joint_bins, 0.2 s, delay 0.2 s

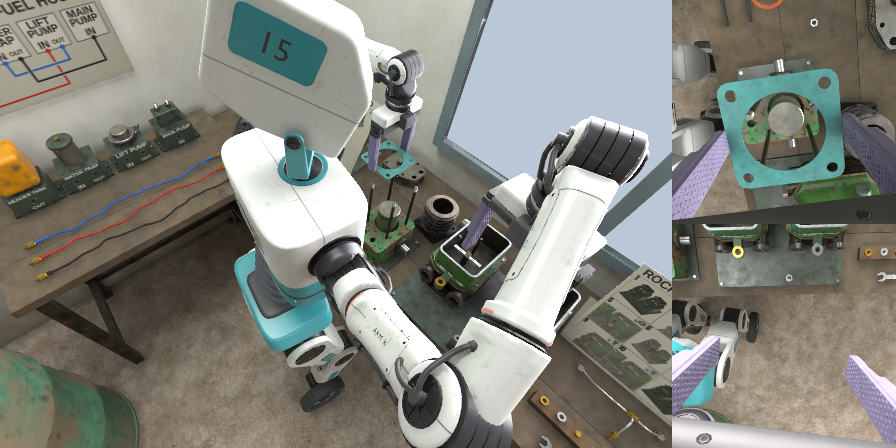R joints 18 129 24 103 -38 115 -152, 247 -365 536, 0 0 -100, 0 -100 0, 128. L joints 115 29 -86 108 -64 99 1, 365 87 369, 0 1 -100, 99 17 0, 115. Torso joints 373. Base. Camera -118 -462 1036, 29 51 -81, 87 -49 1

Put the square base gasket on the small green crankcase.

128 128 128 128 128 128 128 255 128 125 128 126 127 127 129 218 128 128 128 128
